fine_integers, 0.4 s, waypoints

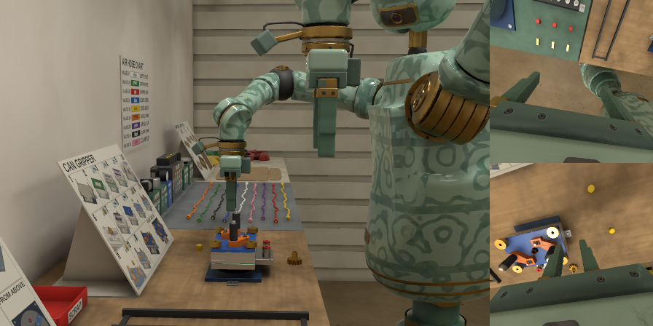R 455 -111 134, 1 0 -100, 4 -100 0, 30. L 275 413 325, 0 0 -100, 0 -100 0, 110. Base. Camera 324 1140 384, 8 -99 -12, -100 -8 0
45525,-11150,13413,-31381,-563,-162,2992,27531,41332,32493,-31398,-11,-44,11000,0,0,0

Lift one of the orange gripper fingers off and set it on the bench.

47274,-4091,15648,-31361,-571,-162,2992,27533,41355,32486,-31412,-10,-49,11000,3,4,0
